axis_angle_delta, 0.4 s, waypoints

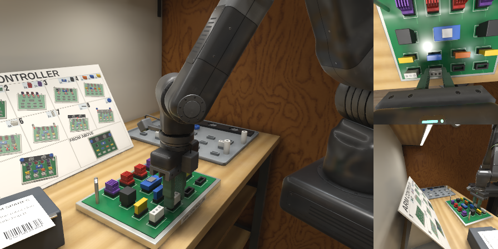R 290 334 42, 1 0 -100, 33 -94 0, 29. Base. Camera -105 638 375, 73 -61 -32, -63 -78 4

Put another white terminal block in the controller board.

position: 0.0 0.0 0.2; gripper: 4.2
base: 0.0 0.0 0.0
